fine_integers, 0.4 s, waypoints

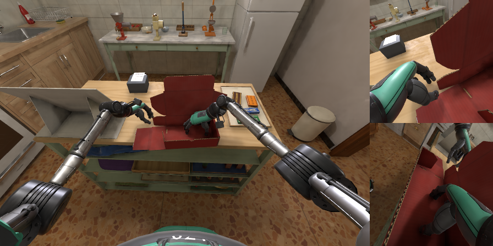R 548 -38 836, 0 1 -100, 14 99 1, 79, tips 15 -2 124, 24 94 126, 7 92 124, -10 41 65, -21 39 59. L 600 204 872, 3 -41 -91, -100 1 -3, 25, tips 15 -27 124, 23 -67 126, 6 -67 125, -10 -40 66, -22 -39 60. Base. Head 2 45. Camera 96 3 1394, 68 3 -73, 4 -100 0
54835,-3788,83618,-2244,-31309,-141,7930,1476,-151,12398,2401,9353,12585,677,9204,12425,-969,4066,6496,-2125,3894,5868,59961,20427,87171,19854,-20163,4564,2453,1497,-2717,12423,2319,-6658,12586,620,-6682,12502,-969,-3985,6586,-2151,-3888,5973,0,0,0,376,7845

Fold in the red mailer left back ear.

54625,-4096,81998,-2255,-31217,252,7735,1539,132,12481,2381,9300,12609,642,9338,12502,-971,4069,6502,-2098,3895,5877,59225,18177,85486,20066,-20178,4445,2506,1487,-2630,12450,2310,-6659,12562,627,-6702,12581,-974,-3994,6564,-2115,-3901,5961,1,-18,-6,346,7844
